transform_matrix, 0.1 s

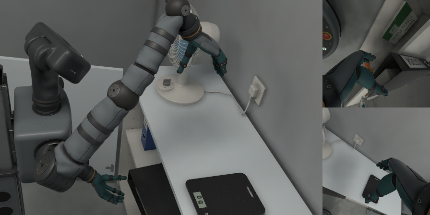R 483 -33 736, 0 0 -100, 100 0 0, 96, tips 15 -12 123, 21 106 124, 4 106 125, -13 107 122, -28 104 102. L 339 130 41, 94 -34 -2, 1 -4 100, 96, tips 15 13 123, 21 -105 124, 4 -107 125, -13 -107 121, -28 -105 102. Camera 35 -902 1340, 29 73 -62, 95 -27 13
right matrix: 0.001 1.000 -0.002 0.483 1.000 -0.001 -0.002 -0.033 -0.002 -0.002 -1.000 0.736; gripper: 0.096; thumb: 0.015 -0.012 0.123; index: 0.021 0.106 0.124; middle: 0.004 0.106 0.125; ring: -0.013 0.107 0.122; little: -0.028 0.104 0.102
left matrix: 0.341 0.008 0.940 0.339 0.940 -0.040 -0.340 0.130 0.035 0.999 -0.021 0.041; gripper: 0.096; thumb: 0.015 0.013 0.123; index: 0.021 -0.105 0.124; middle: 0.004 -0.107 0.125; ring: -0.013 -0.107 0.121; little: -0.028 -0.105 0.102

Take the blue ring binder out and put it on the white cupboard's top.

right matrix: 0.001 1.000 -0.001 0.483 1.000 -0.001 -0.001 -0.033 -0.001 -0.001 -1.000 0.736
left matrix: 0.331 0.000 0.944 0.314 0.928 -0.183 -0.325 0.154 0.172 0.983 -0.060 0.048; index: 0.021 -0.107 0.124; middle: 0.004 -0.106 0.125; ring: -0.013 -0.106 0.122
